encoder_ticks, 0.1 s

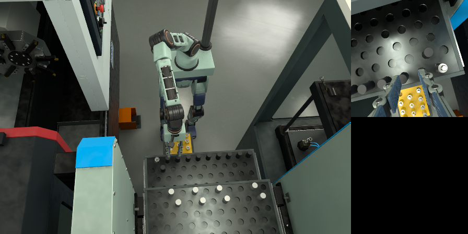R joints 49 42 55 77 -37 63 9, 642 -162 380, 26 -1 -97, -5 -100 0, 38. Torso joints 457. Base. Camera 1144 -276 1723, -46 10 -88, 13 99 4
2601,2530,2671,2922,1630,2764,2155,38,457,0,0,2048

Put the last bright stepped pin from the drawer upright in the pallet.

2632,2552,2660,2882,1635,2776,2092,39,457,0,0,2048
